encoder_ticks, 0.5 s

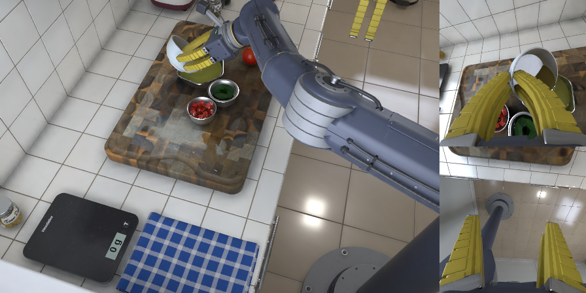R joints 106 50 -69 130 -111 137 -139, 381 -234 351, 0 0 -100, -9 -100 0, 110. L joints 94 -18 -111 55 -151 79 -119, 784 -218 158, 79 3 -62, -5 -99 -12, 3. Camera 516 507 869, 13 -55 -82, -97 -24 1
3255,2612,1260,3526,783,3603,463,110,3116,1847,785,2674,332,2942,695,3

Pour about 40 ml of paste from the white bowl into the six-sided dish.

3255,2612,1260,3526,783,3603,463,110,3116,1849,786,2677,330,2942,699,0
